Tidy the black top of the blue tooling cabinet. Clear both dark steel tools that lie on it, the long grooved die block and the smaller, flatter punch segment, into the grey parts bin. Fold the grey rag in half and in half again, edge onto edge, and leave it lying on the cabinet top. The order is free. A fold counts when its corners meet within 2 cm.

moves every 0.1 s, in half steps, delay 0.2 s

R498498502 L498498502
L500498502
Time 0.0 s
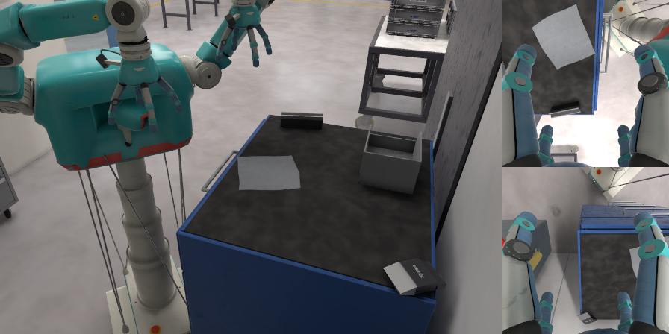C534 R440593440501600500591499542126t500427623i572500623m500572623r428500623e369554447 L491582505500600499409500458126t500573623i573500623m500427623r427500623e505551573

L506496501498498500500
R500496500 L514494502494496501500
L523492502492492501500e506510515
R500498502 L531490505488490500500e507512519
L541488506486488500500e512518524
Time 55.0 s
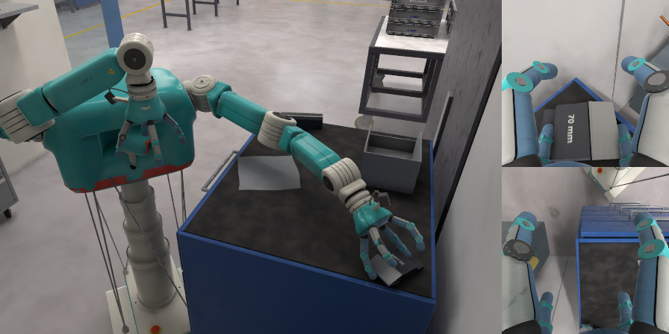C534 R440614440501600500591499542126t500427623i572500623m500572623r428500623e375593437 L574653393548544424446447435114t500558623i547500623m500431623r431500623e515634497

Li495500500
Li495500500
Li495500500
Li495500500
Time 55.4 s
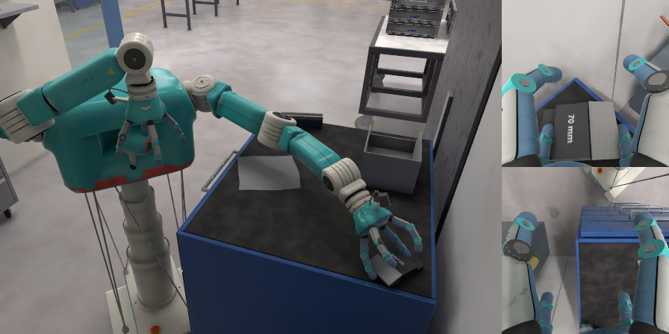C534 R440614440501600500591499542126t500427623i572500623m500572623r428500623e375593437 L574653393548544424446447435116t500560623i542500623m500431623r431500623e515634497

Li495500500
Li495500500
Li495500500
Li495500500
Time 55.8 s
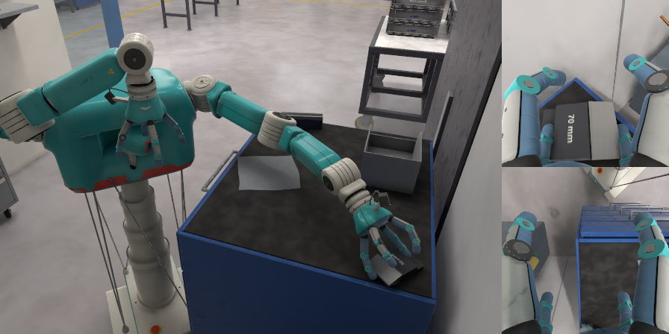C534 R440614440501600500591499542126t500427623i572500623m500572623r428500623e375593437 L574653393548544424446447435117t500561623i537500623m500431623r431500623e515634497

Li495500500
Li495500500
Li495500500
Li495500500
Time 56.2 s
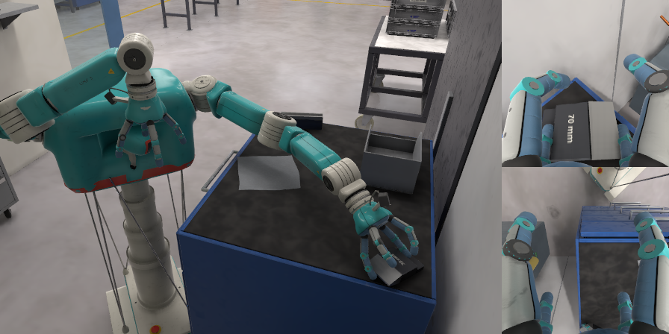C534 R440614440501600500591499542126t500427623i572500623m500572623r428500623e375593437 L574653393548544424446447435117t500561623i531500623m500431623r431500623e515634497

Li495500500
Li495500500
Li495500500
Li495500500
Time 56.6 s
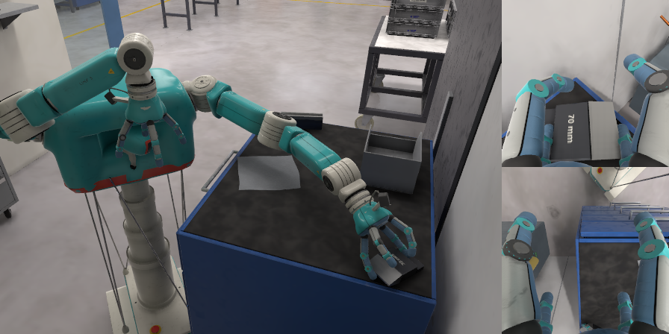C534 R440614440501600500591499542126t500427623i572500623m500572623r428500623e375593437 L574653393548544424446447435117t500561623i526500623m500431623r431500623e515634497

Li495500500
Li495500500
Li495500500
Li495500500
